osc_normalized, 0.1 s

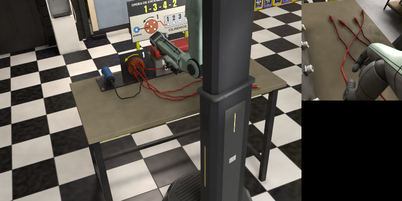R 412 -110 94, 43 -15 -89, -82 -48 -32, 11, tips 22 36 127, 23 79 129, 8 52 87, -13 48 77. Base. Camera -1037 963 1074, 71 -43 -55, -57 -82 -9

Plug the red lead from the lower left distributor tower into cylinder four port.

[-0.053, -0.138, -0.008, -0.018, 0.034, -0.083, 0.77, -0.004, 0.026, -0.006, 0.004, -0.033, -0.012, 0.000, 0.000, -0.013, -0.001, 0.000, -0.007, 0.000, 0.000, 0.000]
